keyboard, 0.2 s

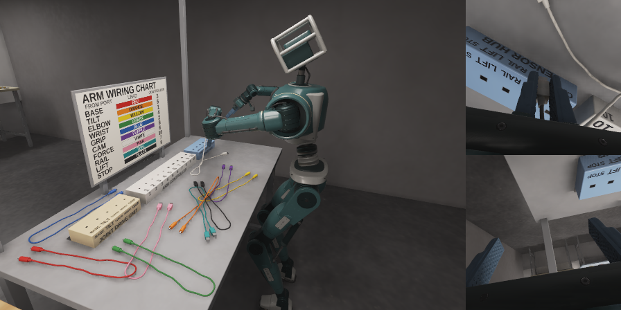R -2 392 1627, -61 77 19, -31 0 -95, 110. L -122 513 1388, -17 96 23, -12 21 -97, 15. Base. Camera 598, 1 39 92, 100 -3 0

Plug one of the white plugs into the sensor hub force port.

L> d25 f9 s9 i2 q5 l15 x8
